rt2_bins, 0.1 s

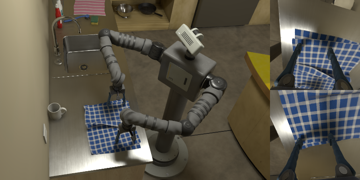R 408 -268 37, 0 0 -100, 82 -57 0, 100. L 587 -23 38, 0 0 -100, 82 -57 0, 100. Camera 1343 523 1567, -55 -38 -75, -64 76 8

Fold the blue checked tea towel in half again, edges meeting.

0 127 127 125 128 128 128 50 129 129 125 128 128 128 49
